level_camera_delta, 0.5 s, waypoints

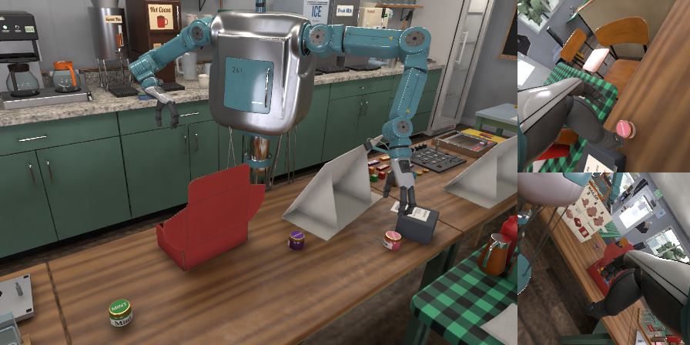R -324 429 1267, 3 98 -19, 80 -13 -58, 63, tips 15 8 125, 21 85 126, 4 86 126. L 431 542 935, -3 99 10, -23 -10 97, 76, tips 15 -1 124, 22 -92 125, 4 -92 125. Base. Camera 706, 2 44 90, 100 -4 0

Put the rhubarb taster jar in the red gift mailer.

Rt500500500i500500500m500500500 L524634502500494499501t500500500i500500500m500501500
